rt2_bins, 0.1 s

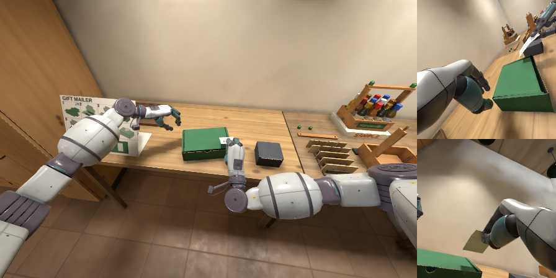R 661 -152 954, 96 -5 -28, 26 -21 94, 0, tips 21 47 153, 25 62 154, 8 56 78. L 840 109 924, 18 -36 -92, -42 82 -40, 25, tips 21 -35 154, 30 -80 154, 6 -81 154. Base. Head -6 45. Camera 192 -9 1456, 70 -7 -71, -10 -99 0

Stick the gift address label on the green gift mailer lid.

0 143 143 126 130 127 130 255 128 128 128 128 128 128 128 128 128 128 128 128 128 128 128 203 128 128 128 128 128 128 128 128 128 128 128 128 128 128
